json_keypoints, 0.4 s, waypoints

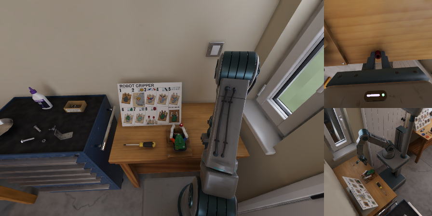R 350 -155 19, -17 0 -99, 0 -100 0, 16. Base. Camera 3 146 770, 68 -3 -73, -5 -100 0
{"arm": {"points": [370.8, -155.2, 137.5, 350.4, -136.8, 19.3, 350.3, -172.8, 19.2]}, "base": [0.0, 0.0, 0.000]}

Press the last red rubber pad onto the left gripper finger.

{"arm": {"points": [370.4, -149.8, 157.6, 350.8, -139.8, 39.2, 350.5, -159.8, 39.2]}, "base": [0.0, 0.1, 0.000]}
